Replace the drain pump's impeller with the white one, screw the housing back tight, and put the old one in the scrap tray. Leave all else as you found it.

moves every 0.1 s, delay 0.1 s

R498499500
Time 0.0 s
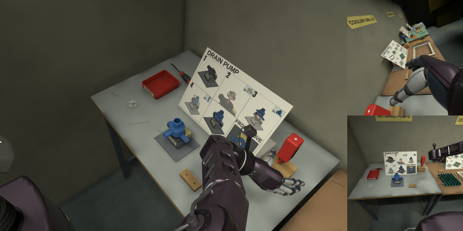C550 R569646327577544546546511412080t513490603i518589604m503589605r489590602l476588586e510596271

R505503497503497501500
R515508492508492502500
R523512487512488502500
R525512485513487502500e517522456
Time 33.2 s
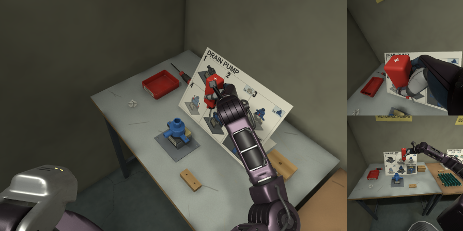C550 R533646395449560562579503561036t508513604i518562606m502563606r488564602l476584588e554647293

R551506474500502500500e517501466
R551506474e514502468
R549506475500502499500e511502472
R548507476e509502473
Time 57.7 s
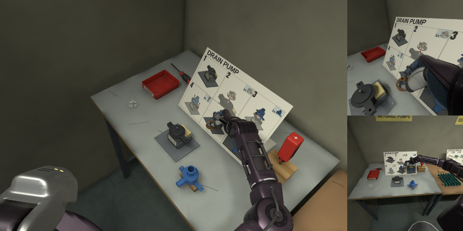C550 R534685397442576528546502589004t513526605i513549606m506537557r492535550l482534546e551652296

R498499499
hold
B502505501
B505513502
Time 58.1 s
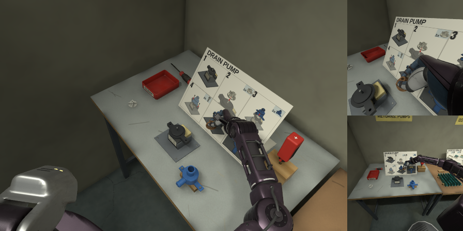C550 R534685397442576528546502589004t513526605i513549606m506537557r492535550l482534546e551652296

B508522504
B512531506
B515538508
B517545509
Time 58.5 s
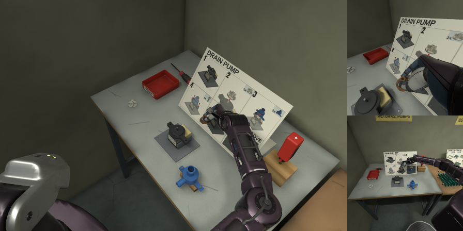C550 R527685405442576528545502590004t513526605i513549606m506537557r492535550l482534546e545652305

B519552510
B522557511
B523561512
B524564512
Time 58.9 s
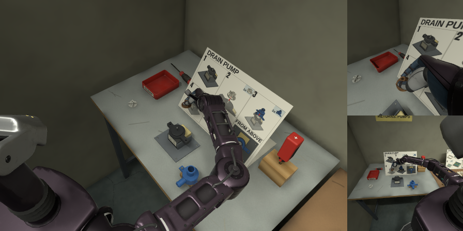C550 R509685426441576526542502591004t513526605i513549606m506537557r492535550l482534546e530652327

B524564512
B524564512
B524562512
B523560512
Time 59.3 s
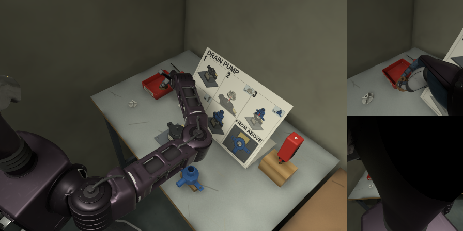C550 R485685453440576524538502592004t513526605i513549606m506537557r492535550l482534546e510652353

B521556511
B519550510
B516543508
B513536507
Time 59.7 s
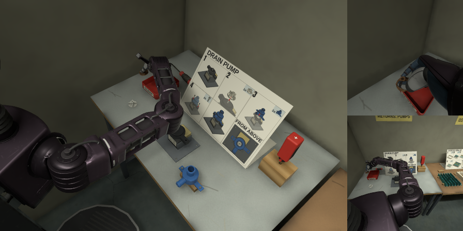C550 R462686476439577521535502594004t513526605i513549606m506537557r492535550l482534546e491652377

B511528505
B508519504
B504510502
hold
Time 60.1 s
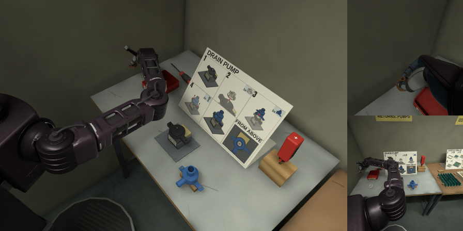C550 R451686487439577520534502594004t513526605i513549606m506537557r492535550l482534546e481651388

hold
hold
hold
hold
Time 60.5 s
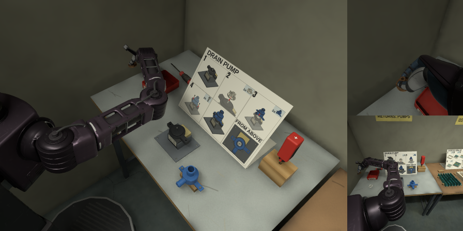C550 R451685487439576521534501594004t513526605i513549606m506537557r492535550l482534546e481652389

hold
hold
hold
R517508499500503499500
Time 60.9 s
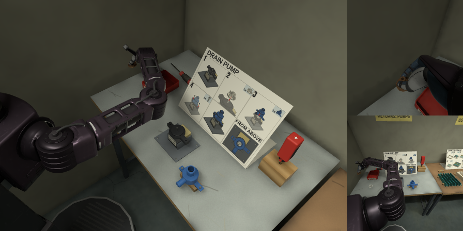C550 R450685487439576521534502594004t513526605i513549606m506537557r492535550l482534546e480652389

R535517498499507497500
R544523498499508497500
R542522498499508497500
R536520496499510496500
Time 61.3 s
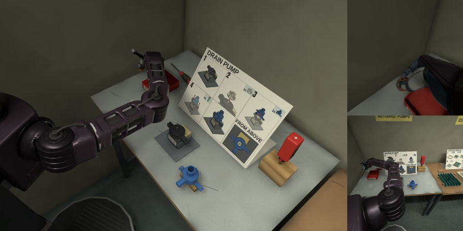C550 R462691487442578524540502592004t513526605i513549606m506537557r492535550l482534546e482654387

R529520493499512495500
R517524494499509496500
R506529496500505497500e498510499
R500534498e494513502
